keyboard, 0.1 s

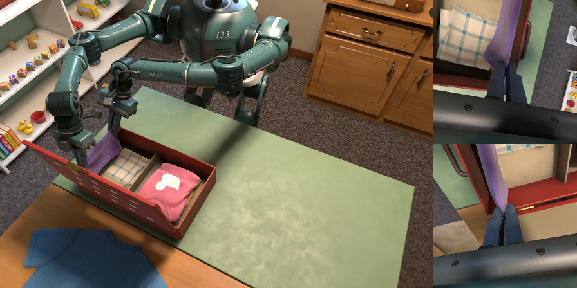R -409 805 557, -4 98 -19, 88 -5 -46, 5. L -343 806 688, -33 89 -31, -87 -17 45, 5. Base. Camera 946, -1 79 61, 100 1 0

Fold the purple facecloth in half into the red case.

R> f6 x5 L> f6 x1
